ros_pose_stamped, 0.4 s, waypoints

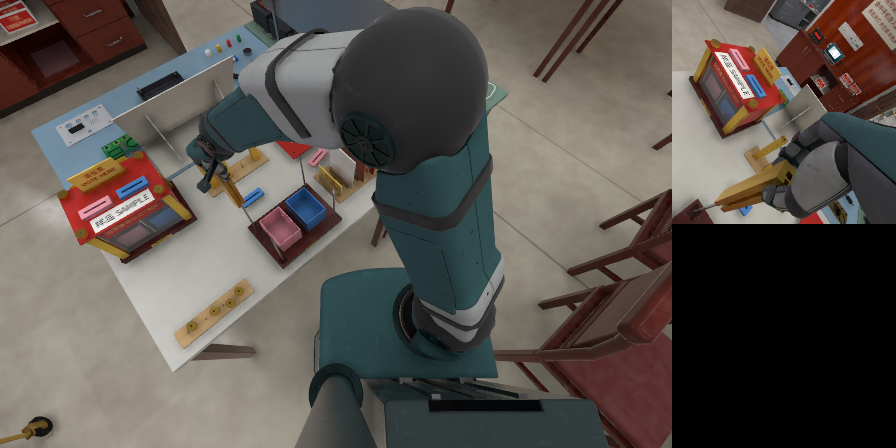R 384 445 1145, 4 -4 -100, 54 84 -1, 18, tips 15 29 124, 21 63 125, 4 62 125. Base. Head 0 66. Camera 0 173 1717, 41 0 -91, 0 -100 0
pose: {position: {x: 0.3840, y: 0.4451, z: 1.1452}, orientation: {x: 0.283, y: 0.959, z: -0.015, w: 0.025}}
gripper: {position: 0.0182}
thumb: {thumb_x: 0.0154, thumb_y: 0.0292, thumb_z: 0.1243}
index: {index_x: 0.0205, index_y: 0.0629, index_z: 0.1246}
middle: {middle_x: 0.0041, middle_y: 0.0620, middle_z: 0.1254}
base: {forward: 0.0000, left: 0.0000, turn_left: 0.000}
head: {pan: -0.001, tilt: 1.151}

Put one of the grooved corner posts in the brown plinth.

pose: {position: {x: 0.3844, y: 0.4446, z: 1.1268}, orientation: {x: 0.283, y: 0.959, z: -0.015, w: 0.026}}
gripper: {position: 0.0034}
thumb: {thumb_x: 0.0158, thumb_y: 0.0462, thumb_z: 0.1193}
index: {index_x: 0.0203, index_y: 0.0533, index_z: 0.1214}
middle: {middle_x: 0.0044, middle_y: 0.0550, middle_z: 0.1224}
base: {forward: -0.0002, left: 0.0000, turn_left: 0.000}
